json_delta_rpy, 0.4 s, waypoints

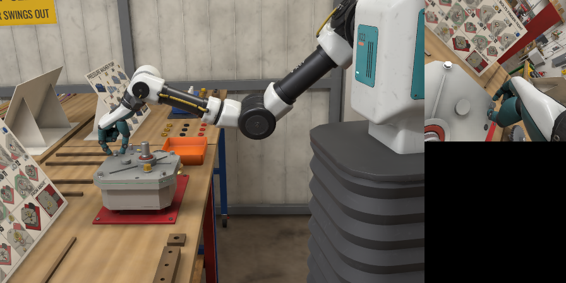R 611 -399 1020, 0 -10 -99, 100 -7 0, 11, tips 15 29 124, 16 65 125, 6 44 72, -10 40 64, -22 40 57. Base. Camera 446 815 1442, -9 -94 -32, -99 11 -4

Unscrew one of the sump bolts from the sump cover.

{"arm": {"position": {"x": -0.8, "y": -1.7, "z": 0.4}, "rotation": {"roll": 18.9, "pitch": -1.2, "yaw": -49.5}, "grip": 0.12, "thumb": {"thumb_x": 0.2, "thumb_y": 0.3, "thumb_z": 0.0}, "index": {"index_x": 0.0, "index_y": 0.2, "index_z": 0.0}, "middle": {"middle_x": -0.2, "middle_y": 0.1, "middle_z": 2.5}, "ring": {"ring_x": 0.0, "ring_y": -0.1, "ring_z": 1.6}, "little": {"little_x": 1.0, "little_y": -0.3, "little_z": 1.9}}, "base": {"forward": -0.1, "left": 0.0, "turn_left": 0.0}}
